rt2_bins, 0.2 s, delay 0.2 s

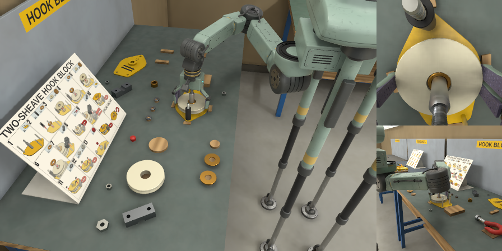R 577 -11 858, 1 0 -100, 98 -19 1, 117. Base. Camera 421 901 1603, 13 -72 -68, -98 -18 0

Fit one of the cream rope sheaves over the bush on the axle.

0 128 128 128 128 128 128 0 128 128 128
